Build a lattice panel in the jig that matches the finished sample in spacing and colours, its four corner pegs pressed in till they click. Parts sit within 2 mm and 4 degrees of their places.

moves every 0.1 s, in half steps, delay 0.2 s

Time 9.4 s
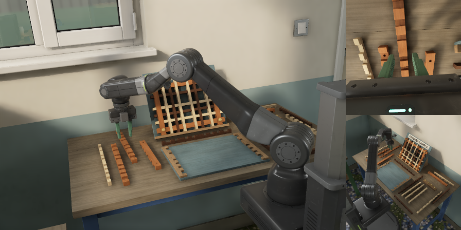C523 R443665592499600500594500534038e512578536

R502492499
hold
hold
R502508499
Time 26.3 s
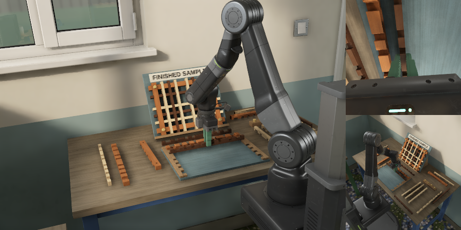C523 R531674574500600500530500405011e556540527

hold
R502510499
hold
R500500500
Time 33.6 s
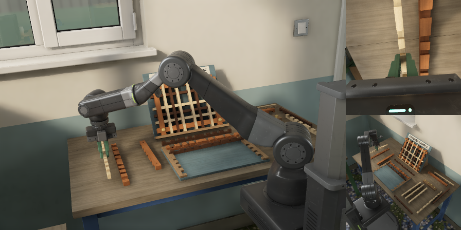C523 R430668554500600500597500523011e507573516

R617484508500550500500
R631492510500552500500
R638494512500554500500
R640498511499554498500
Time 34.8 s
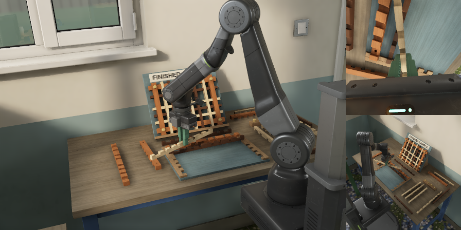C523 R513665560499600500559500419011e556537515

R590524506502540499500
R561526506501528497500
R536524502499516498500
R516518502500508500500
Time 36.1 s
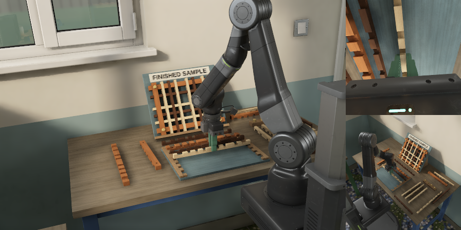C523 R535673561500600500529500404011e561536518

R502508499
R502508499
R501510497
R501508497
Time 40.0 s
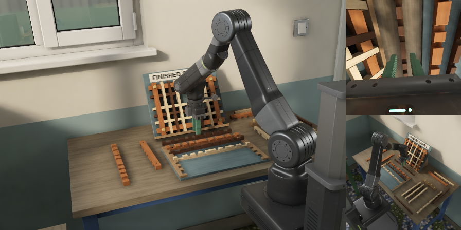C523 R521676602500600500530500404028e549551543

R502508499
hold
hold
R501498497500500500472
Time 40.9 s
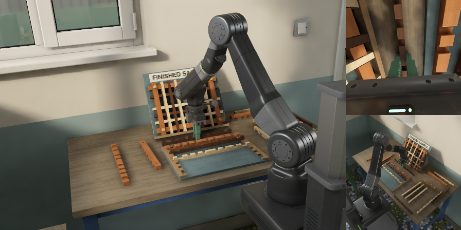C523 R521679602500600500530500404011e548552545

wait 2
R502488499
R502474499
R503454497500494500500
R503438492500486500500
R505426482500470500500
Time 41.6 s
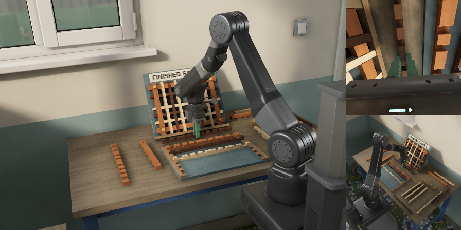C523 R521674602500600500531500405011e550550542

R508422474500452500500
R511424465500434500500
R513430459500422500500
R517444453500416500500
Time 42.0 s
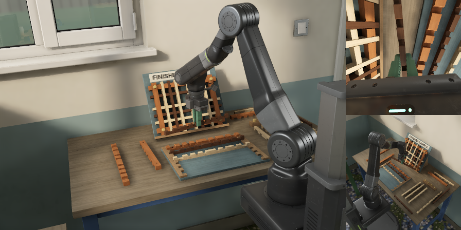C523 R523657597500600500561501421011e557542532

R519462453497416499500
R518480451497416499500
R516492452500414500500
R519498453500414500500
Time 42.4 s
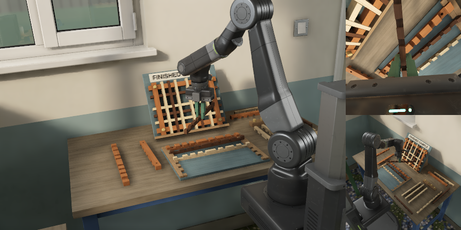C523 R526649587500600500596500473011e564536522

R520502452500414500500
R519506453500416500500
R519510453500416500500
R518522451500414500500
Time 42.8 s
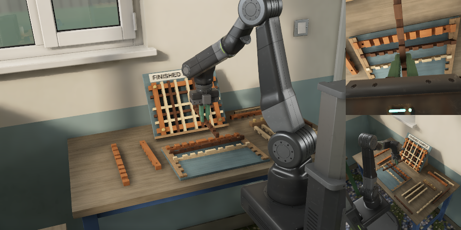C523 R530649577500600500593500536011e569534515

R515532450500414500500
R514536452500416500500
R515538454500416500500
R517540453500414500500
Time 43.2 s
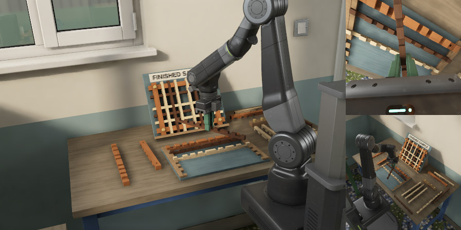C523 R533656566500600500553500585011e571533511

R515538454500416500500
R515538459500424500500
R513538466500436500500
R509536476500454500500
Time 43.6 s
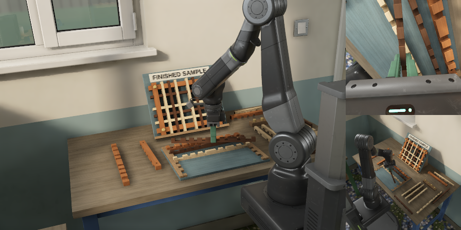C523 R536666556500600500488500599011e569533510

R505532487500472500500
R502524495498488501500
R502514499
R502506499500500500500
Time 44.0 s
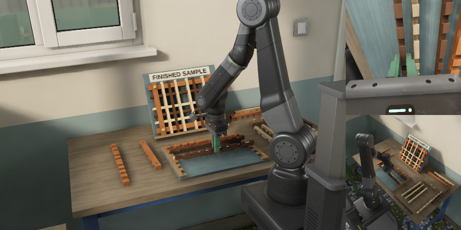C523 R537671553500600500471500596011e565534513

hold
R502498499
hold
hold
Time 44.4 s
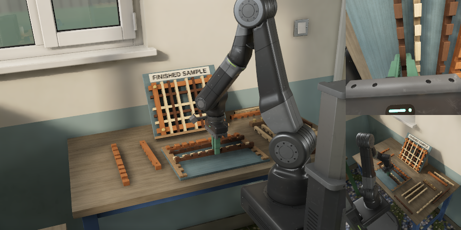C523 R537672553500600500470500596011e564534513

R502504499
R502508499
R503510501
R501508502
R500508500
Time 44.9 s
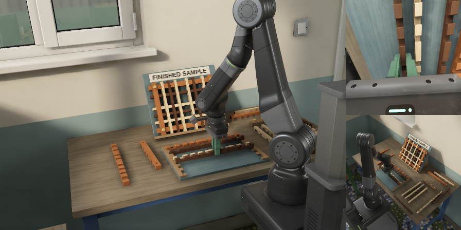C523 R537674553500600500471500596011e563535514

R500510500
R502510499
R503508501
hold
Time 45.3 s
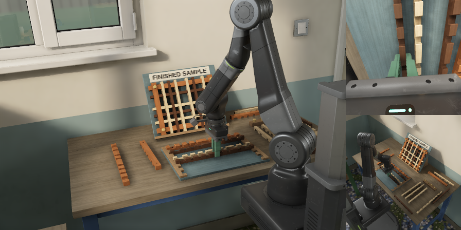C523 R537676553500600500470500596011e561536516

hold
hold
R502500499500500500515
R502500499500500500507
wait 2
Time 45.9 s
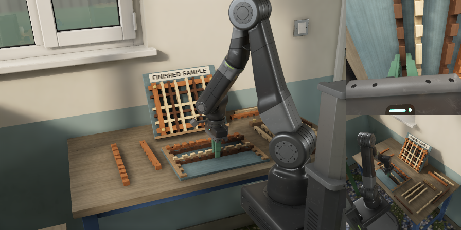C523 R537676553500600500470500596017e560536516

R500500500
hold
hold
hold
R502490499
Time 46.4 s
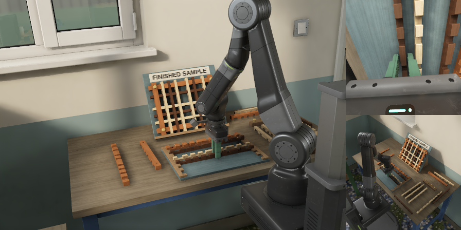C523 R537676553500600500470500596018e560536516

R503478501
R511460504500504500500
R521446508500510500510
R545448518500518500500
R567460529500528500500
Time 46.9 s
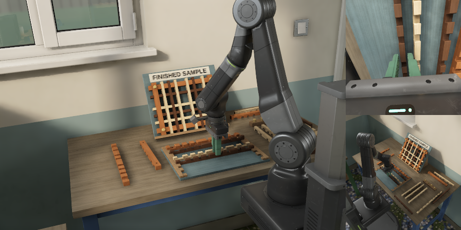C523 R539670554500600500473500596018e568533511

R590476541500538500500
R604488548500544500500
R612496556499546498500
R616498561501548497500
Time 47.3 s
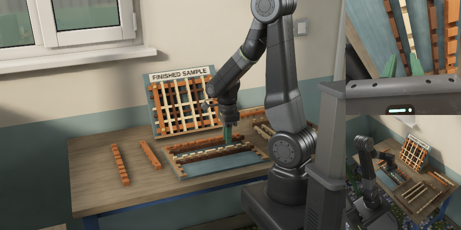C523 R554663561499600500495500600028e579531510

R623500562501548497500
R628500562501548497500
R628500562501548497500
R625500561501546497500
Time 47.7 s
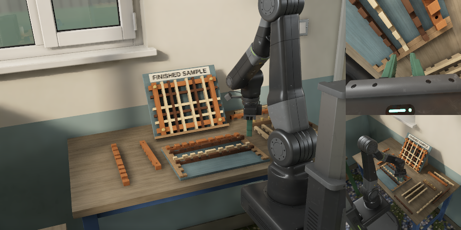C523 R580662574499600499530501595028e584532517

R623500562501546497500
R621500563501548497500
R622500560499548498500
R624500559499548498500
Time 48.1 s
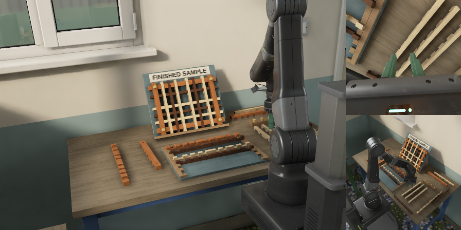C523 R606662587499600500561501579028e592535529

R623502557501548497500
R619504553501546497500
R603504547501542497500
R582502538501536497500
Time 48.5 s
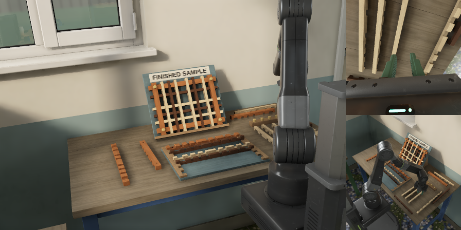C523 R632662599499600500585501553028e604541541

R555500526499526498500
R533498516500516500500
R514498507
hold
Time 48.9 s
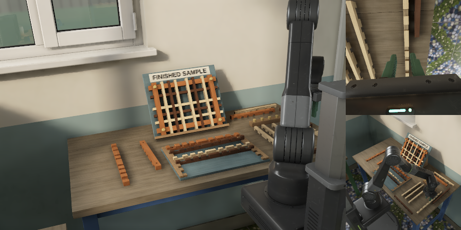C523 R648662607499600499595501531028e610545547

hold
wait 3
R497498497
hold
R497498497
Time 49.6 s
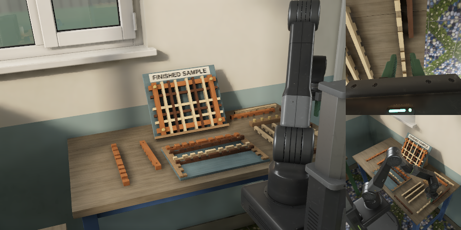C523 R650662607499600500595501530028e611545547

hold
hold
R497508499
R496520500
R493536499
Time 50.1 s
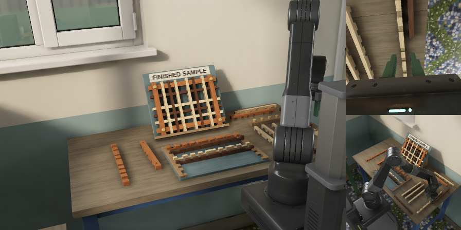C523 R649663607499600500595501530028e611545547

R494546496
R497548497
R499546498
R500534500
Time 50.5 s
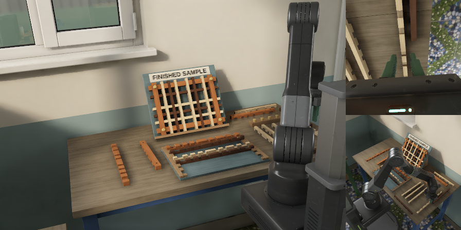C523 R648671607499600499595501530028e612549552

R497522499
R497508499
hold
hold
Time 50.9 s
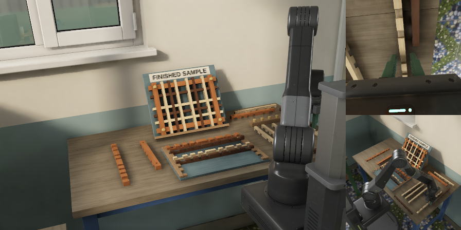C523 R648678607499600500595501530028e613551555

R499498498499500498472
hold
hold
hold
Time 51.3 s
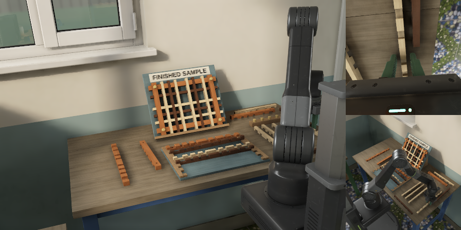C523 R648678608500600499595500530021e613551556

hold
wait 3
R499490498
R498478496
R493460494502498499500
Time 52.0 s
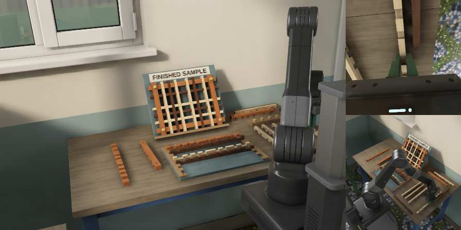C523 R648678608500600499595500530011e613551555

R485446491502494499500
R465446480500484500500
R444456468500474500500
R420472452500464500500
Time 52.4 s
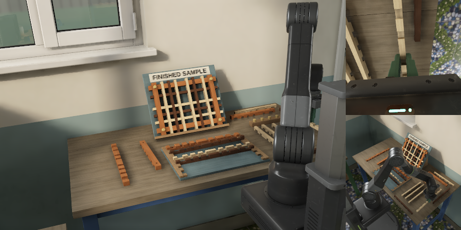C523 R645668606500600500593500536011e609546548

R402486440498456501500
R389494435498454501500
R383496431501452502500
R381498432501452502500
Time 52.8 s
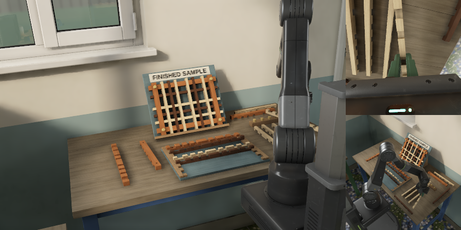C523 R625664594501600499578500562011e598538536

R383500433500452500500
R383500433498452501500
R385500432499452503500
R383500431499452503500
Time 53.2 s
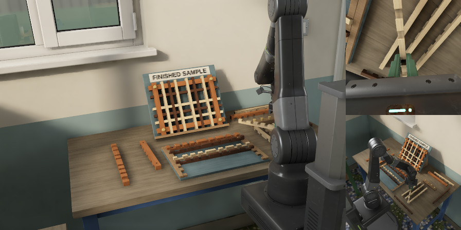C523 R599664580502600500551499586011e588533523

R381500428499452503500
R382498429501452502500
R383498431499452503500
R382504434499452503500
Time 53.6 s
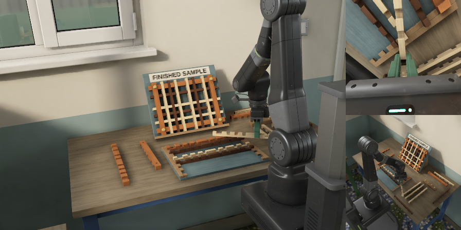C523 R571664563502600501513499599011e582531511

R384510435498452501500
R402518445498458501500
R422524456497466503500
R445526469497476503500
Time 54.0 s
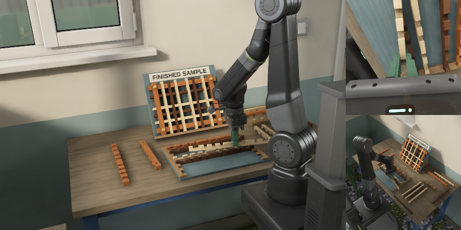C523 R550666551502600501482499598011e576531507

R466522482499484503500
R483516492
R497510497
R500506500
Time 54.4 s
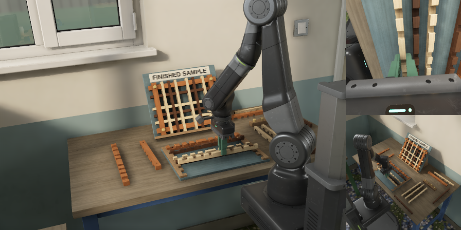C523 R542671547501600500470500595011e569532509

hold
hold
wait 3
R504500500
hold
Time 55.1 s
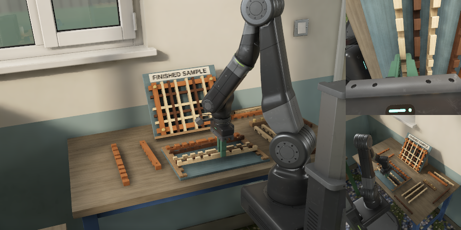C523 R542672547500600500470500595011e568533509

hold
hold
R501500502
R501504502
R502508499
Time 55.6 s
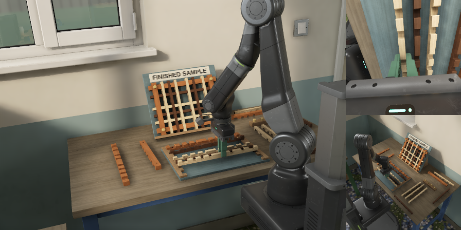C523 R542672547500600500470500595011e568533509

R501510497
R499510498
R500510500
R501508502
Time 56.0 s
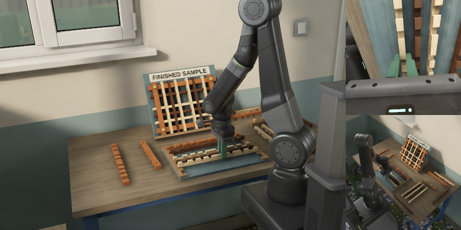C523 R542674547500600500470500595011e566534511

R500508500
R500510500
hold
R500500500
